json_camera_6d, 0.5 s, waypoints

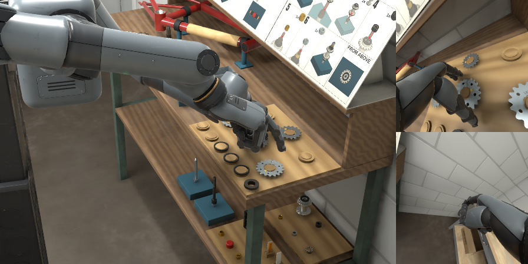R 96 36 1260, 9 83 55, 99 -1 -15, 0, tips 35 77 95, 30 110 121, 6 40 65, -13 38 60. L 159 8 1883, -1 84 55, -58 44 -68, 96, tips 17 13 122, 29 -105 124, 6 -106 125, -13 -40 67. Base. Camera 1094, 0 -83 -56
{"right": {"position": [0.096, 0.036, 1.260], "rotation": [0.120, -0.555, 0.823, 0.989, -0.006, -0.148], "gripper": 0.000, "thumb": [0.035, 0.077, 0.095], "index": [0.030, 0.110, 0.121], "middle": [0.006, 0.040, 0.065], "ring": [-0.013, 0.038, 0.060]}, "left": {"position": [0.159, 0.008, 1.883], "rotation": [0.812, 0.327, -0.483, -0.583, 0.437, -0.685], "gripper": 0.096, "thumb": [0.017, 0.013, 0.122], "index": [0.029, -0.105, 0.124], "middle": [0.006, -0.106, 0.125], "ring": [-0.013, -0.040, 0.067]}, "base": [0.000, 0.000, 0.000]}

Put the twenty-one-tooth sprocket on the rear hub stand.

{"right": {"position": [0.096, 0.035, 1.260], "rotation": [0.120, -0.555, 0.823, 0.989, -0.006, -0.148], "gripper": 0.000, "thumb": [0.035, 0.077, 0.094], "index": [0.029, 0.110, 0.120], "middle": [0.006, 0.040, 0.065], "ring": [-0.013, 0.038, 0.060]}, "left": {"position": [0.156, 0.018, 1.893], "rotation": [0.812, 0.330, -0.481, -0.583, 0.430, -0.689], "gripper": 0.096, "thumb": [0.017, 0.013, 0.122], "index": [0.029, -0.106, 0.124], "middle": [0.006, -0.107, 0.125], "ring": [-0.013, -0.040, 0.067]}, "base": [0.000, 0.000, 0.000]}
